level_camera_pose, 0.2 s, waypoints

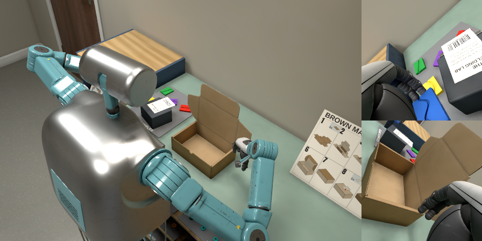R 224 1002 886, -3 99 14, -23 -14 96, 70, tips 15 5 124, 21 89 126, 4 89 125. L -224 1031 1305, 0 100 0, -64 1 -77, 55, tips 16 -13 124, 21 -83 126, 4 -84 125. Base. Camera 1146, 0 67 74, 100 0 0
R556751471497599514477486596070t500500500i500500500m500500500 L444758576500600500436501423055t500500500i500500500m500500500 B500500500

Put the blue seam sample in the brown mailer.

R556751471497599513476487596069 L465757561501600500436501423041t500488499i500508500m500506499
